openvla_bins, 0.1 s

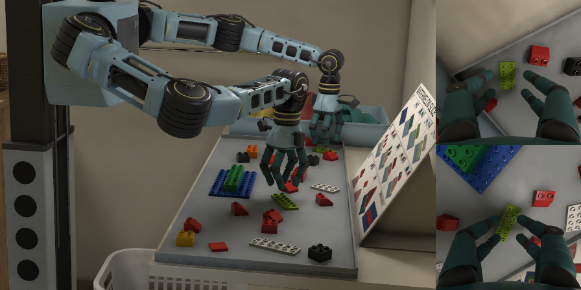R 149 81 1653, -3 97 26, 78 -13 61, 25, tips 18 -20 131, 19 21 131, -19 22 131, -19 -22 131. L 307 -18 2072, -3 97 26, -56 20 -80, 46, tips 18 31 131, 19 -31 131, -19 -31 131, -19 31 131. Base. Camera 559, 3 -97 -26

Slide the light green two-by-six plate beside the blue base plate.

128 128 128 127 143 131 57 128 128 128 128 128 128 128 128 128 128 128 128 128 128 128 128 128 128 104 128 128 128 128 128 128 128 128 128 128 128 128 128 128 128
